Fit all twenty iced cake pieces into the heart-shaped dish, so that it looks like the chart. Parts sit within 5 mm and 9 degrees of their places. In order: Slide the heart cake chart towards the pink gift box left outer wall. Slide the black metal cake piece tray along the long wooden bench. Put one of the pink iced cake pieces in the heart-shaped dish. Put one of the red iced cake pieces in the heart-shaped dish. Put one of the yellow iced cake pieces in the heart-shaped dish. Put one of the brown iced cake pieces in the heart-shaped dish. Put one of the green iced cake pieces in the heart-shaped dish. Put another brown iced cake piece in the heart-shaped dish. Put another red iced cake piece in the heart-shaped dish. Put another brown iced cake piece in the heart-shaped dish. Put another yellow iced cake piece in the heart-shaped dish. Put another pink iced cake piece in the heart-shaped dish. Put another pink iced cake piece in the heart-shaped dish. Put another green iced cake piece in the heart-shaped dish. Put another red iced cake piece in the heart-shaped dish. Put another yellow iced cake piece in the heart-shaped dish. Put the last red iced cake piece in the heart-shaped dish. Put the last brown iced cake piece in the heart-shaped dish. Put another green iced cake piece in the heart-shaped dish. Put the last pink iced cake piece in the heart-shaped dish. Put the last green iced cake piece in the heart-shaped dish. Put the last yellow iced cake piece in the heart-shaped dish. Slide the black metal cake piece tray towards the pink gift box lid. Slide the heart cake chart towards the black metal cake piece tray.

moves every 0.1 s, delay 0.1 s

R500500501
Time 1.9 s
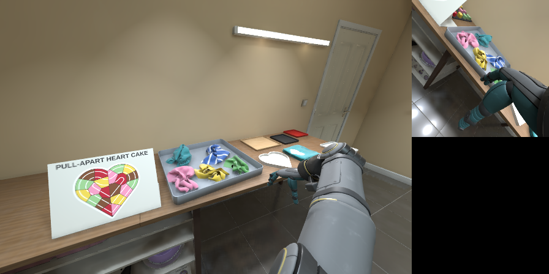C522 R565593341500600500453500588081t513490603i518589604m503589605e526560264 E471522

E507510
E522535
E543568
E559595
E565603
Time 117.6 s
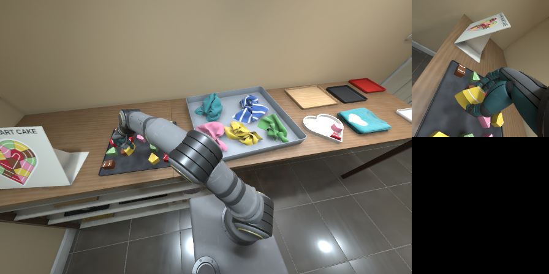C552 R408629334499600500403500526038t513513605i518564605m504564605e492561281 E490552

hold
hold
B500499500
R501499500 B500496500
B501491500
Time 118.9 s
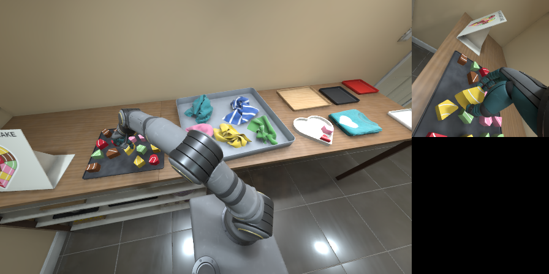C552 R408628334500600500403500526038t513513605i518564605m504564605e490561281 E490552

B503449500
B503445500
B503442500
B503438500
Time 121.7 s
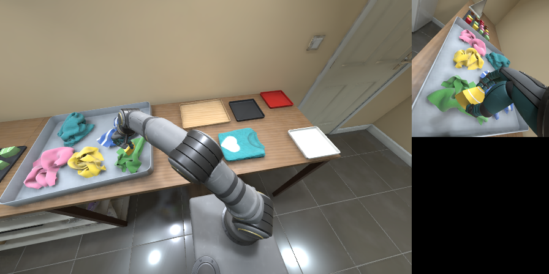C552 R408628334500600500403500526038t513513605i518564605m504564605e489561281 E490552

B503449500
B502453500
B502457500
B502461500
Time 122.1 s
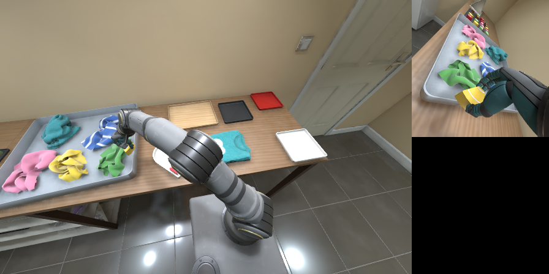C552 R408628334500600500403500526038t513513605i518564605m504564605e490561281 E490552

B502466500
B502470500
B501475500
B501480500
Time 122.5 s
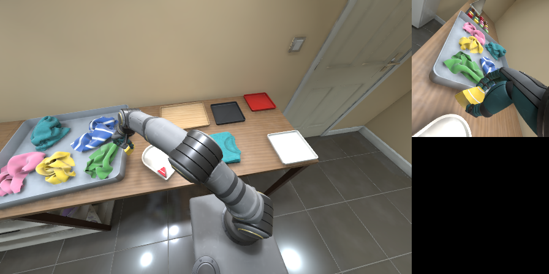C552 R408628334500600500403500526038t513513605i518564605m504564605e490561281 E490552

B501485500
B501490500
B500495500
hold
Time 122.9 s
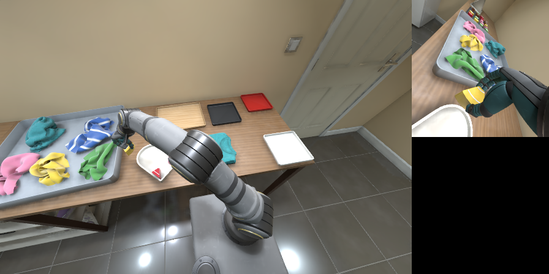C552 R408628334499600500403500526038t513513605i518564605m504564605e491561281 E490552

hold
hold
hold
R504499502500498500500
R506500503500496500500
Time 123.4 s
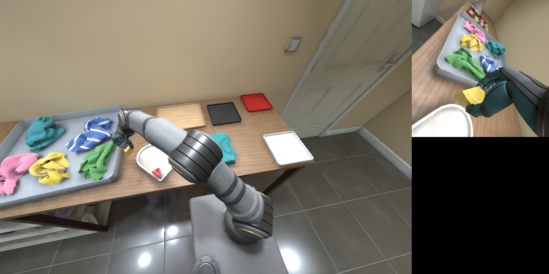C552 R408628334500600500403500526038t513513605i518564605m504564605e492561281 E490552

R512500506500491500500
R517500509500487500500
R523501512500482500500
R527501515500478500500
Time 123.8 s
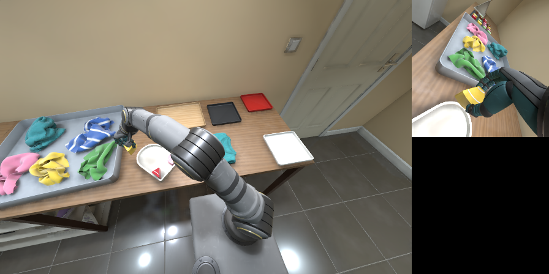C552 R411629335500600500402500519038t513513605i518564605m504564605e493561283 E490552

R530501515499476500500
R531501516499475501500
R531501516499475501500
R531502516500475500500
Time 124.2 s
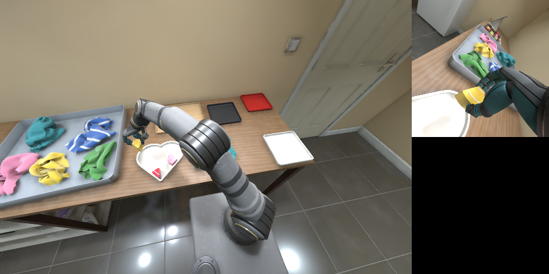C552 R419629340500600500400500495038t513513605i518564605m504564605e497561289 E490552

R531502516500476500500
R531502516500476500500
R531502517500476500500
R531502517500475500500
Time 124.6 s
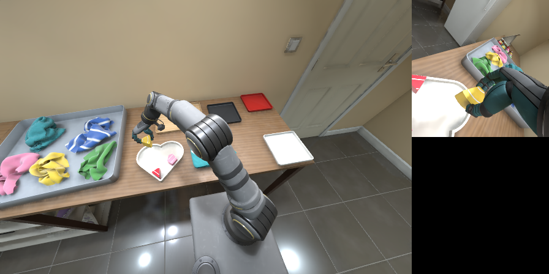C552 R428630344500600500405500470038t513513605i518564605m504564605e499564296 E490552

R531502517500475500500
R532502517499475500500
R532501516499475499500
R531501516499475499500
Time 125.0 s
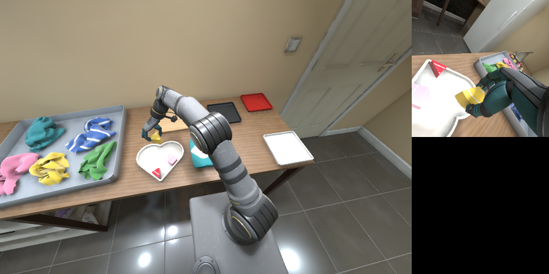C552 R438631349500600500416500446038t513513605i518564605m504564605e500568302 E490552

R531501516500475499500
R531504515500476500500
R529517514500478500500
R525531512501481500500
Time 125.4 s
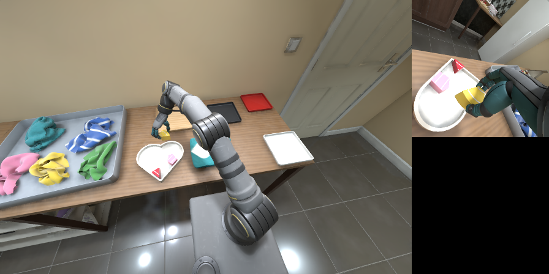C552 R447631354500600500433500426038t513513605i518564605m504564605e501575309 E490552

R517544509501487500500e495521511
R510548505
R505541502501497500500
R502531500
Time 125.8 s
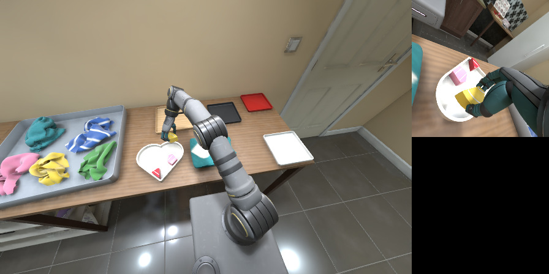C552 R453642357500600500447500415038t513513605i518564605m504564605e500581313 E490552

R501518500
hold
hold
hold
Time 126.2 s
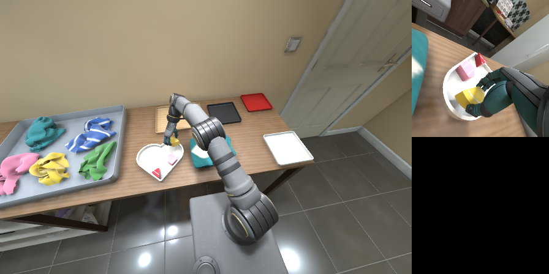C552 R453650357500600501447501415038t513513605i518564605m504564605e499583314 E490552

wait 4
R501500500501500501500
R501501500501501501500
R501503500502502502500
R501504500
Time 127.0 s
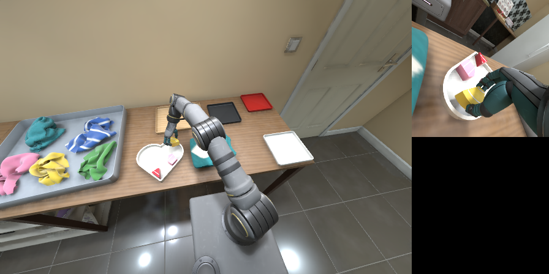C552 R453651357500600502447501415038t513513605i518564605m504564605e499583314 E490552

R501505500
R501506500
R501507500
R501507500
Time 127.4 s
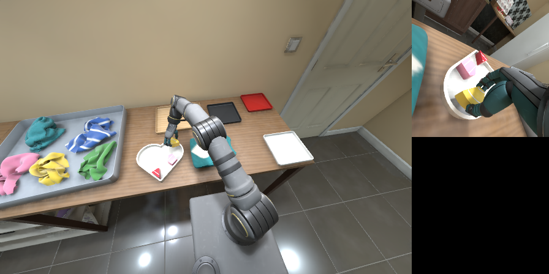C552 R453652357499600503446502416038t513513605i518564605m504564605e500582313 E490552

R501507500
R501507500
R501507500
R501507500
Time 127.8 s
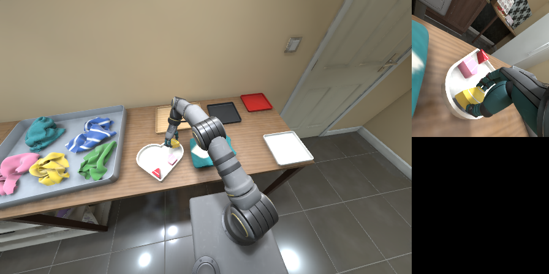C552 R453654357498600503446502416038t513513605i518564605m504564605e500583314 E490552

R501507500
R501507500
R501507500
R501506501
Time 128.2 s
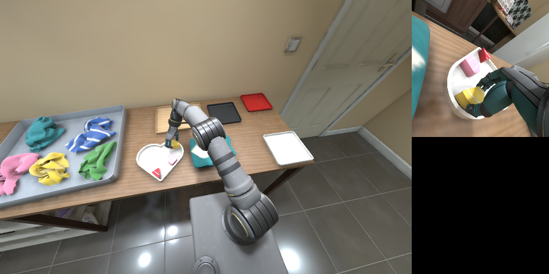C552 R453657357499600503446502416038t513513605i518564605m504564605e499584314 E490552

R502505501
R502504502
hold
R502501501
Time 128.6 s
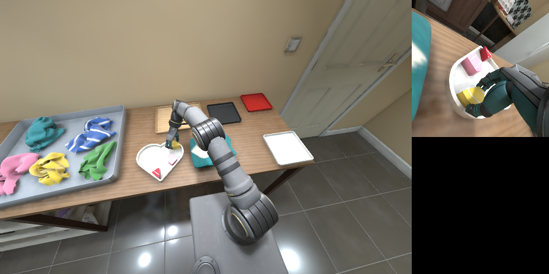C552 R453659357499600503446502416038t513513605i518564605m504564605e499585315 E490552

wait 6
R501500500
hold
hold
hold
hold
R500500500
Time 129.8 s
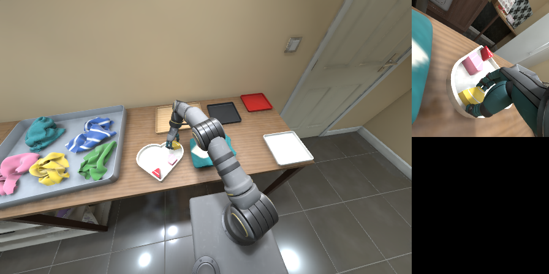C552 R454659358499600503446502416038t513513605i518564605m504564605e499585315 E490552

R500500500499500501500
hold
R500500501
hold
hold
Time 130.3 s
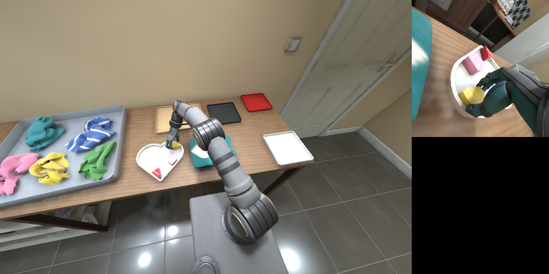C552 R454660358498600502446501416038t513513605i518564605m504564605e500586315 E490552

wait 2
Rt500503500i500498500m500499500
Rt501500500i500499500m500499500
Rt500499500i500501500m500501500
Rt500498500i500502500m500502500
Rt500498500i500503500m500503500
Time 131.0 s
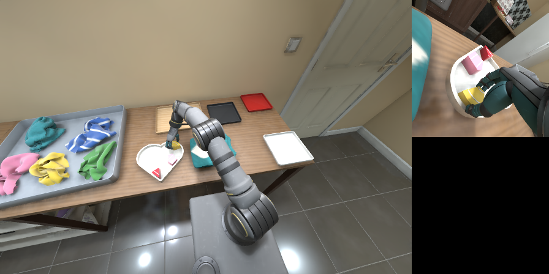C552 R453660358498600502446501416040t513512605i518565605m504564605e500586315 E490552

Rt500497500i500503500m500503500
Rm500503500
Ri500502500
Rm500502500
hold
Rt499500500
hold
